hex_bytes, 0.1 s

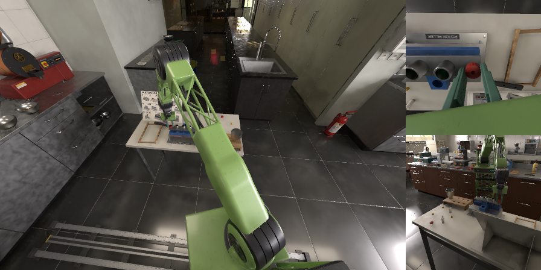R -274 783 852, 0 100 0, -99 0 -16, 29. Base. Camera 938, 0 72 69, 100 0 0

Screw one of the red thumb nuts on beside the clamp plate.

8048058068007FF8F2D7C800800800
